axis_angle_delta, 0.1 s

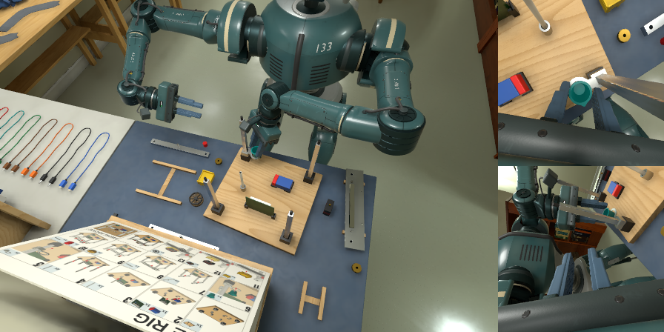R 298 -264 195, -16 95 -26, 53 -14 -84, 21. L 318 -73 96, 22 -22 -95, -70 -71 0, 32. Base. Camera 775 105 805, -47 -22 -86, -32 94 -6

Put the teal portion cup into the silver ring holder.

right rotation: 1.00 0.09 0.00 0.1
left position: 0.0 0.0 -0.6; gripper: 3.1
